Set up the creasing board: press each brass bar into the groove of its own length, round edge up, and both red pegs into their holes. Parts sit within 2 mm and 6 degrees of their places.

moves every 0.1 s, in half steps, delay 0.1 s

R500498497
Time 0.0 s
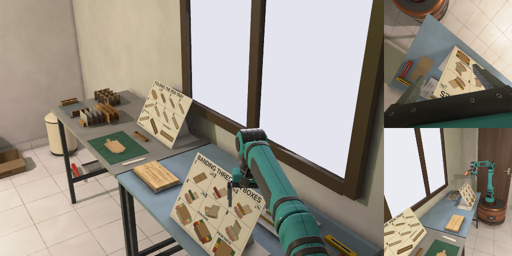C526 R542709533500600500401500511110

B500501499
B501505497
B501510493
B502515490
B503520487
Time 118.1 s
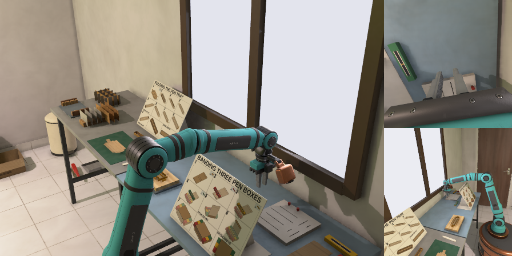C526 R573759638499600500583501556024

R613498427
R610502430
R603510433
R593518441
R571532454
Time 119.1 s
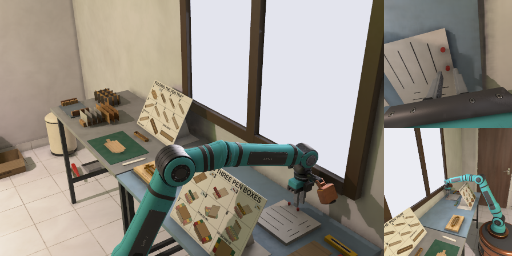C526 R607768616499600500583501556024

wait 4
R498498501
hold
hold
hold
R497510500
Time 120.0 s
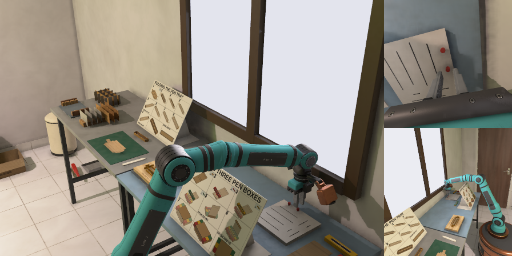C526 R607769616500600500583500556024

R496524501
R496530501
R497522500
R499512498
R499506498
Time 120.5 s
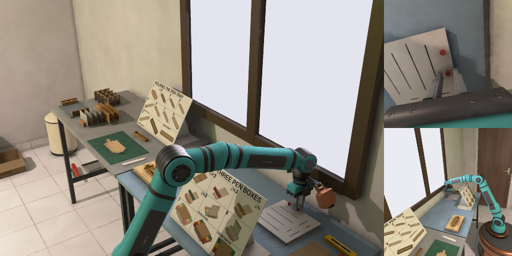C526 R606774617500600500583500556024

hold
hold
R498496501500500500476
hold
hold
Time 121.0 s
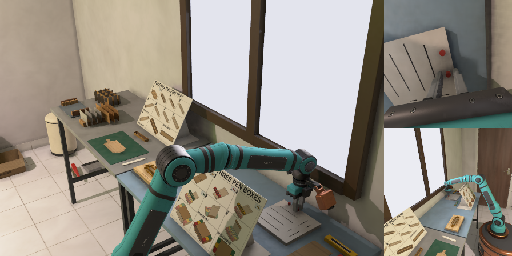C526 R606775616500600500583500556020

R499498498
hold
hold
R499476498
R494452499500498500500
R477422510502492499500
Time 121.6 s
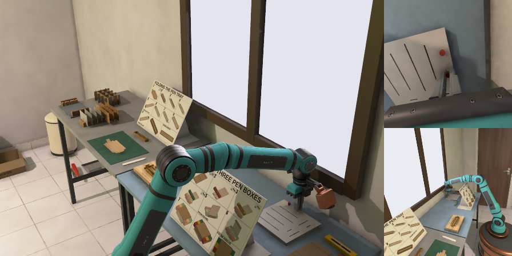C526 R607773617499600500583501556009

R455408521500484500500
R428414535500476500500
R407434546500472500500
R393454552500470500500
R390462555500468500500
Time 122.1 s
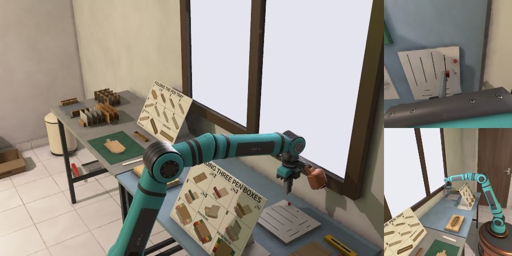C526 R593756624500600500573500569009

R389466553501466502500
R387468554501466502500
R386468555501464502500
R384472554500464500500
R384474554500462500500
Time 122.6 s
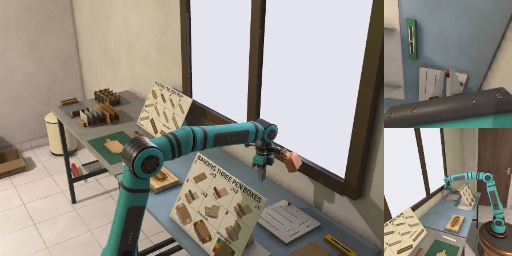C526 R567749637500600500551500586009

R386478553501462502500
R386482555501462502500
R384486557501462502500
R384490557501462502500
R383494555501462502500
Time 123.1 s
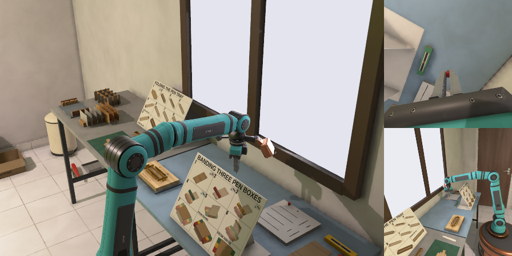C526 R541745651500600499522501597009

R384500554501462502500
R384504554501462502500
R386510555501462502500
R384516554501464502500
R385520551501464502500
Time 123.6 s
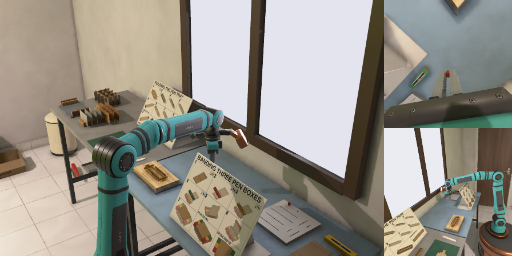C526 R515746665500600499491501600009

R385524551501464502500
R386526553501464502500
R386526553501466502500
R387526554501468502500
R390528555501470502500
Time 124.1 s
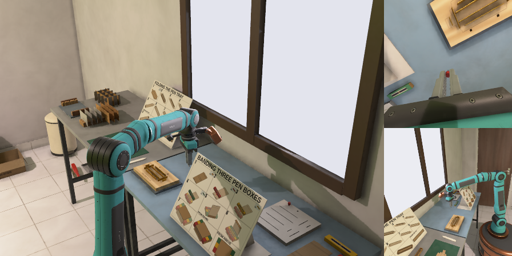C526 R488752678500600499464501593009

R396534552501472502500
R405538545501476502500
R425540534501480502500
R446540525501486502500
R468534515
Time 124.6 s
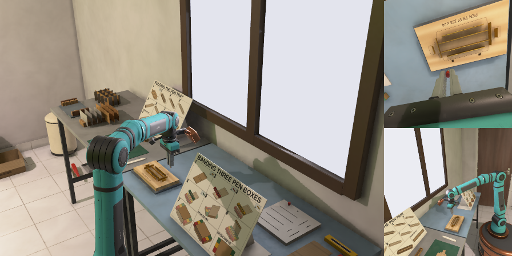C526 R467761689500600499445501584009

R482526507
R493514501
hold
hold
hold
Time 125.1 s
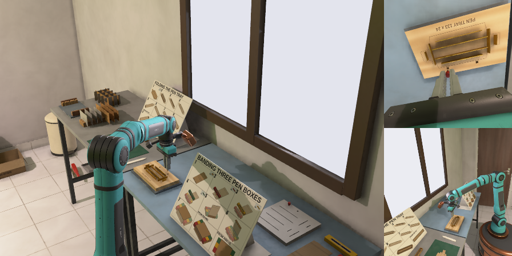C526 R464766690500600500444500583009

hold
hold
R500498497
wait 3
R500504497
R500512497
R500518497
R499516498
R499512498
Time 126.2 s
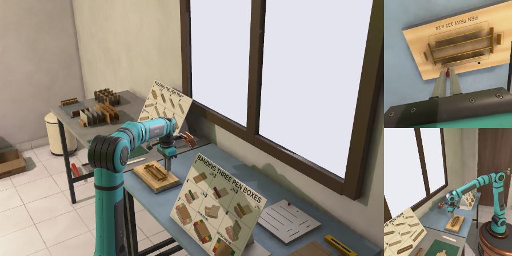C526 R465769690500600500444500583009

R499510498
R499508498
R499506498
hold
hold
